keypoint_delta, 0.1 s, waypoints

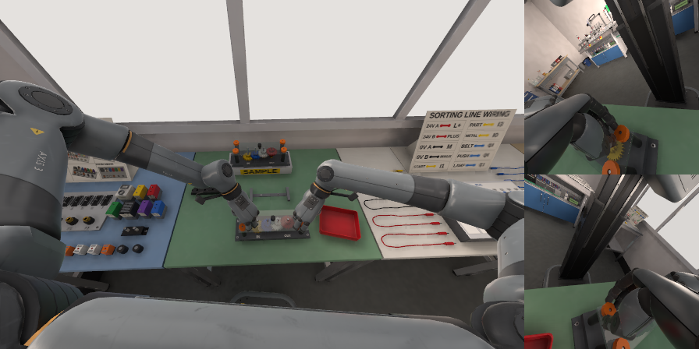R 153 605 254, 0 100 0, -71 -1 -71, 18, tips 16 29 123, 25 65 124, 6 63 124, -14 43 56. L -61 601 255, 1 100 3, -76 -1 66, 0, tips 13 -43 120, 25 -63 126, 6 -51 121, -14 -42 56. Base. Camera 1505, 0 78 62, 100 0 0

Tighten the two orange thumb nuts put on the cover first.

R499500499493500488510501512t504530488i499483494m500486493r500500500 L492503495496499503503499497t506496497i499510496m500496501r500500503 B500500500
